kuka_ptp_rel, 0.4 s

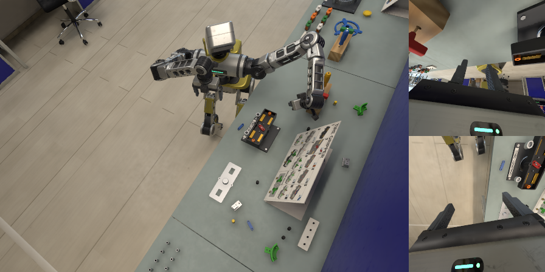R joints 122 3 -71 75 -61 115 -95, 339 36 304, 0 0 -100, 0 100 0, 110. L joints 15 131 -31 104 -37 106 25, 190 442 160, -48 -35 -81, 58 -82 1, 42. Torso joints 302. Base. Camera 1030 374 1316, -41 -25 -88, -30 94 -13

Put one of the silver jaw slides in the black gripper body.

R: PTP_REL {A1 0.00, A2 -0.05, A3 -0.02, A4 -0.11, A5 -0.02, A6 0.02, A7 -0.06}
L: PTP_REL {A1 6.03, A2 1.76, A3 -18.24, A4 -16.46, A5 6.36, A6 0.81, A7 4.70}
